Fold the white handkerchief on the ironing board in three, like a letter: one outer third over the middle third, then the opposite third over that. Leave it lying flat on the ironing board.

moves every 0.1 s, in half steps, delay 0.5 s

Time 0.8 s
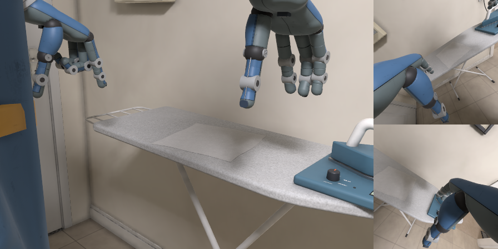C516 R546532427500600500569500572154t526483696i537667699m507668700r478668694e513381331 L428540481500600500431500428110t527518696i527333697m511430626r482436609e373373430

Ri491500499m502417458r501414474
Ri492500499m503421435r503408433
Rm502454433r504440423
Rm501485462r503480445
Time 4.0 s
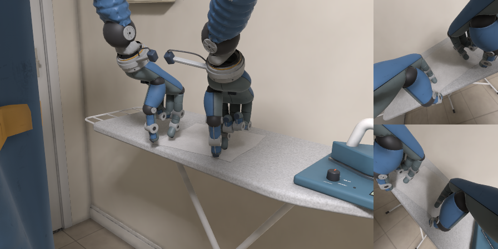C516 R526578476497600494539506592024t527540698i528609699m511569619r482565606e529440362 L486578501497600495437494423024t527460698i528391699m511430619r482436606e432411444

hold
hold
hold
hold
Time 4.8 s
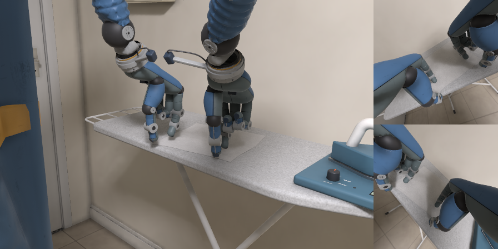C516 R526578476497600495540506592027t526538698i527612699m511570620r482565606e529440362 L486578501497600495437494423027t526462698i527388699m511430619r482436607e432411444

R500508497 L502506499
R498504494i500502501 L499502496i500499501
R498500494 L499500496
Ri499503501 Li500498501
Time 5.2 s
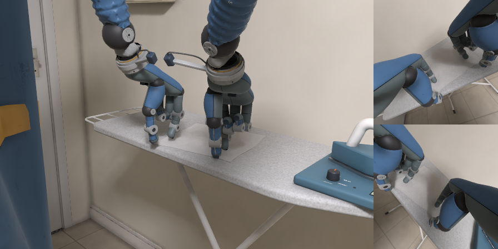C516 R526582476496600495541506591026t526538698i527610699m511570620r482565606e528443363 L486582501497600495436494423027t526462698i527389699m511430619r482436607e433414445

hold
R498500494i499504501 Li499497501
hold
hold
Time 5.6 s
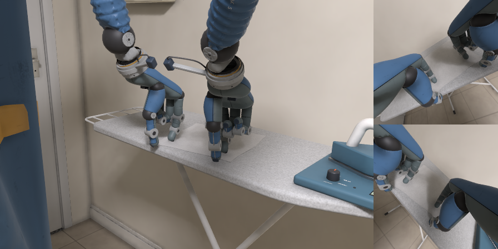C516 R526582477497600495540506591026t526538698i528610699m511569620r482565606e528443363 L486582501498600495436495423026t526462698i528390700m511430619r482436607e433415446

Ri499504501 Li499496500
Ri499504501
R499502496i499505501 Li499495500
R498504494 L499502496
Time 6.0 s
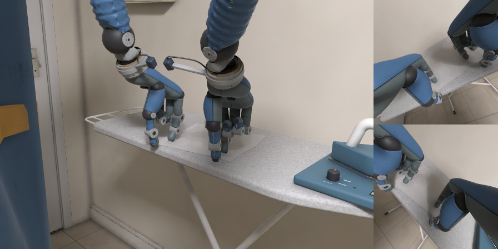C516 R526582476497600495540506591026t526538698i527611700m511569620r482565606e528443363 L486582501498600495436495423026t526462698i527390700m511430619r482436607e433415446

R498504487500504500500e507520500 L500502490498504501500i499495501
R495504472500508500500i499506501e517516496 L502502482498508501500
R494504456500510500500e519504492 L503502469498512501500i499495501
R491506438497512500500 L502504457498512501500
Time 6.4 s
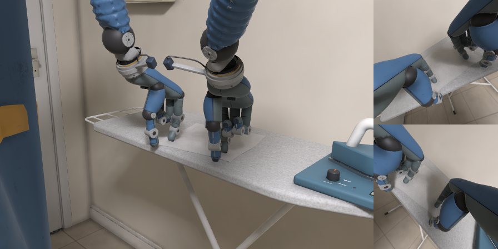C516 R526581476497600495540506591026t526538698i527610700m511569620r482565606e528443363 L486582501498600495436495423026t526462698i527390699m511430619r482436607e433415446

R489506428497514500500 L503504449500514503500
R485506423496514501500i500497499 L503504444500514503500i500501500
R485506423496514501500i500495499 L503504444497514502500
R488504423494514502500i500494499 L502504447497514502500i500503500
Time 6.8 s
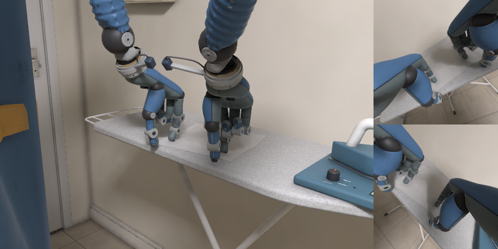C516 R525581473497600497544504590029t526538698i527617701m511570620r482565606e529441362 L486581499498600496433495426029t526462698i527385700m511430619r482436607e432414446

R489504432493514500500i500495499 L502504454495514503500i500504499
R493504444493512500500i500494499 L501504463497516502500i500505499
R496502463493510500500i500495499 L501504473497512502500i501505499
R497502478 Li500504500
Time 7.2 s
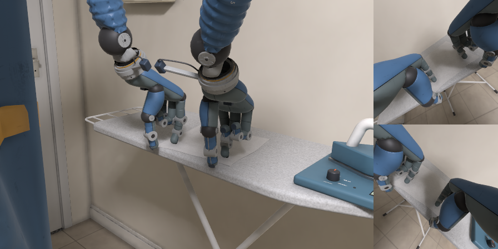C516 R523582464496600499550503586029t526538698i527616700m511570620r482565606e529434360 L487582493497600497428496431029t526462698i526383700m511430619r482436607e433413445

Li500504500
R499502491i500497500 Li500504500
hold
R499502491498500501500
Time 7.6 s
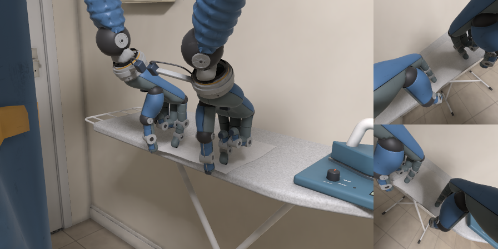C516 R522582455496600498557504582027t526538698i527612699m511569620r482565606e530430359 L487582487497600497422496437028t526462698i527387700m511430619r482436607e431412445

R496504488 L496502491
R490504482 L494502487
R489500481504500495500 L492500486504502495500
R489496484514500485500 L491496484514502485500
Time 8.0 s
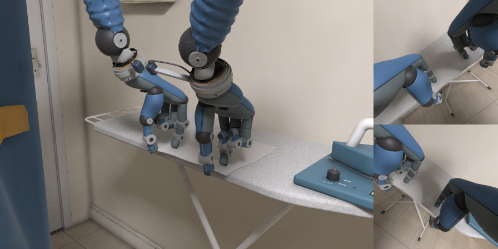C516 R522582454496600497558505581027t526538698i527612700m511569620r482565606e529430359 L488582487497600497422496437027t526462698i527388700m511430619r482436607e431412446

R491498487526500474500e495526513 L489496484526500474500
R490504490532500468500i499500500e512556514 L489502484533500470500i500500499
R490514490533500467500i500502500e517582517 L490514485534500469500i500499500
R491522491533500467500e512598521 L493524490534500469500i500498500
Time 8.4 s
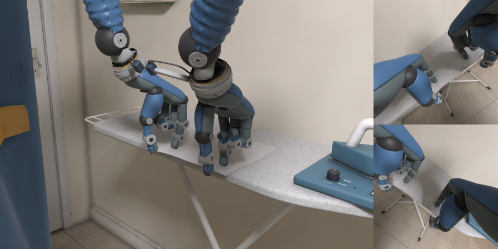C516 R521582453498600498558503581026t526538698i527611700m511569620r482565606e529430359 L487582486498600498422497438026t526462698i527389700m511430619r482436607e431412446

R497522495533500470500e513606518 L497524495533500470500
R497518500531500474500e514602512 L499520498528500473500
R502510503522500480500e519590503 L503512500521500481500
R506506505514500488500e524568496 L507506503512500489500
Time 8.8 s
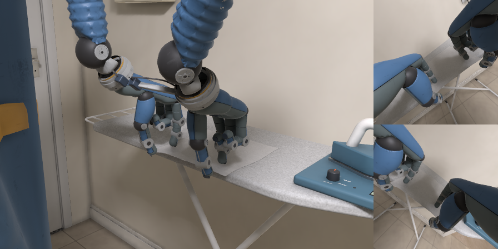C516 R521582452516597516556477579026t526538698i527611700m511570620r482565606e530435360 L487582485516597517424523440026t526462698i528390699m511430619r482436607e434417446

R509500506e521540492 L508500504
Re519524492
L502498499
hold
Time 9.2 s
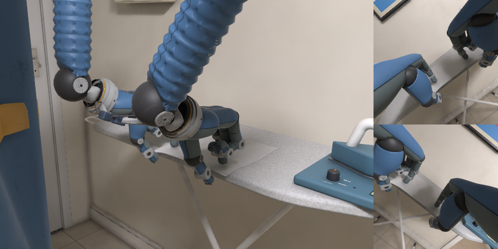C516 R521585454531590532551456574027t526538698i528611700m511570620r482565606e532451363 L487585486530590532429544445027t526462698i528389700m511430619r482436607e438432451

hold
hold
hold
R501494494
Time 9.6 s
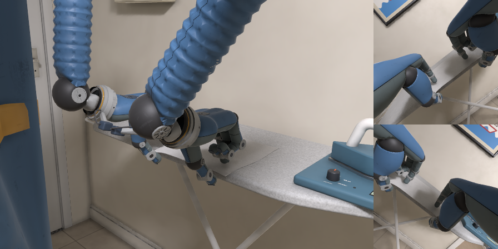C516 R522586455532589533551455574027t526538698i528611700m511570620r482565606e535456361 L488586487531589533429545446027t526462698i528389700m511430619r482436607e438435452

hold
L499496496
hold
hold
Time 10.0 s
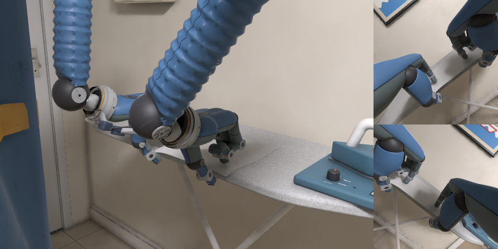C516 R522586455531589533551455573027t526538698i528611700m511570620r482565606e535456361 L488586487531589533429545446027t526462698i528389700m511430619r482436607e438435452

hold
R499496496t500503500i500498500 L500494497t500497500i500502500
R500492497t500504500i500496500 L502492499t500495500i500504500
R502490496t500504500 L500490500
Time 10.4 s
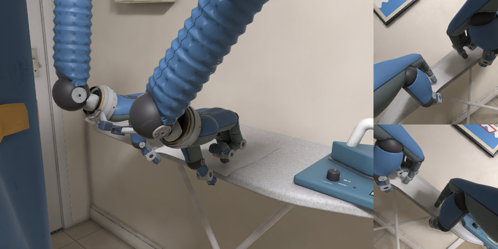C516 R522585454531589533551455573027t526538698i528611700m511570620r482565606e536455361 L488586487531589533429545446027t526462698i528389700m511430619r482436607e438435452

R503490498t500504500i500496500 Lt500496500i500504500
R502492496t500503500i500496500 L499492498t500497500i500504500
R502492496t500503500i500496500 L500490500t500497500i500504500
R502490496t499503500i500496500 L500490500t499497500i500504500
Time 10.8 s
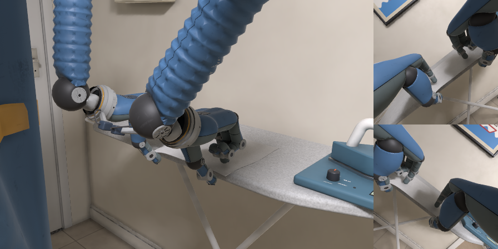C516 R522585454531589533551455573023t527541698i528609700m511570620r482565606e536455361 L488585487531589533429545446022t527459698i528391700m511430619r482436607e438434452

R502490496t500503500i501496500 L500490500t499496500i500504500
R500490497t500503500i501496500 L499490498t500496500i501504500
R502492499t500503500i500496500 L500490500t500496500i500504500
R503492498t500503500i500496500 L500490500t500496500i500504500
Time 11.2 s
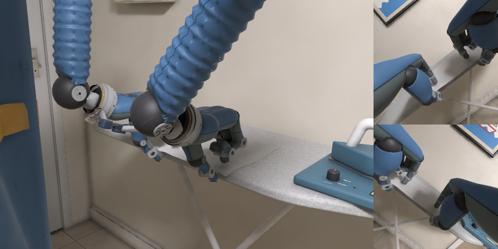C516 R523584454531589533551455573017t527545698i528605700m511570620r482565606e536454361 L488584487531589533429545446017t527455698i528395700m511430619r482436607e438433452

R503492498t500503500i500496500 L500490500t500496500i500504500
R502490496t500504500i501496500 L500490500t500496500i501505500
R502490496i501496500 L500490500t500496500i501505500
R503490498t499504500i500496500 L500490500t500496500i501505500
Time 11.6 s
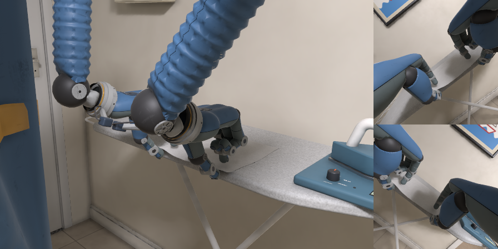C516 R523583454531589533551455573011t527548698i529600700m511570620r482565606e536453361 L488583488531589533429545446010t526450698i529400700m511430619r482436607e437432451

R503490498t500504500i500496500 L500490500t500496500i500504500
Ri500496500 L499492498t500496500i500504500
Rt500504500i501495500 Lt500496500i500504500
Rt500504500i501495500 Lt500496500i501505500
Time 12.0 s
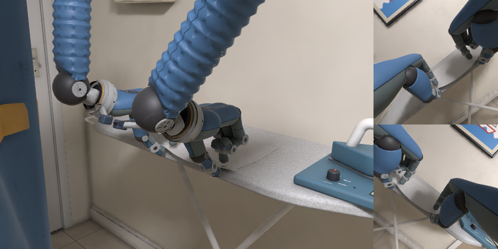C516 R524582454531589533551455574005t527552698i530596700m511570620r482565606e537452360 L488582488531589533429545446003t527446698i529405700m511430619r482436607e437431451

Ri501495500 Lt500496500i501505500
Rt500504500i501495500 Lt500496500i501505500
Rt499504500i500495500 Lt500495500i501506500
Ri500495499 Lt500494500i501507499
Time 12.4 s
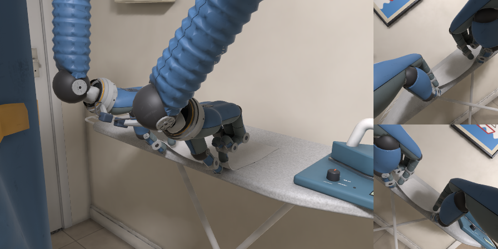C516 R524581454531589533551455574000t527556698i530591700m511570620r482565606e537451360 L488581488531589533429545446000t527442698i530410700m511430619r482436607e437430451

Rt500506500i501494499 Lt500496499i500504499
Rt500507499i500497499 Lt500490497i501509497m500500498r500500498
Rt501506498i501493498m500500499r500500499 Lt501484495i502515495m500501495r500500495
Rt501511496i502486496m500500495r500500496 Lt501482494i503518494
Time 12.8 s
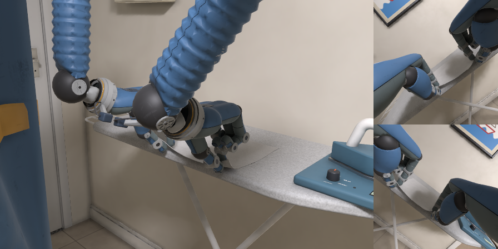C516 R524581454531589533551455573000t526559698i531587701m511570620r482565606e537451360 L488581488531589533429545446000t527440699i530413701m511430619r482436607e437430451

Rt502515495i503482494m500499495r500500495 Lm500500495r500500495
Rm500499495r500500495 Lm500500495r500500495
Rm500500495r500500495 Lm500500495
Rm500500495r500500495 Li503516495m500500495r500499496
